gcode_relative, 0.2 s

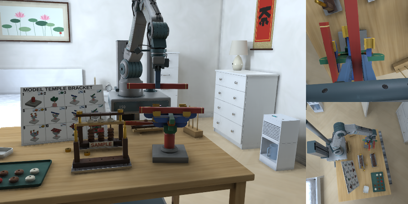R 516 48 1073, -1 0 -100, -98 20 1, 17. Base. Camera 1556 -215 1217, -95 22 -20, 23 97 1

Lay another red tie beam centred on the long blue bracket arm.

G91 G1 X17.9 Y27.2 Z-16.6 A-0.1 B0.1 C-0.3 S10.6
